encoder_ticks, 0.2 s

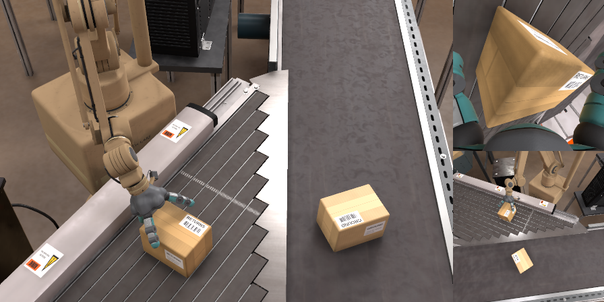R joints 25 36 159 22 66 -45, 534 -151 103, 50 14 -85, 82 24 52, 133, tips 0 -89 114, 78 45 113, -78 45 113. Torso joints 180. Camera 1344 -604 1417, -51 43 -75, 65 76 -1
2329,2453,3856,2295,2804,1531,133,0,-89,114,78,45,113,-78,45,113,180

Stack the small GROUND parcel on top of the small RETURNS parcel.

2326,2400,3803,2294,2802,1534,133,0,-90,113,79,45,113,-78,45,113,180
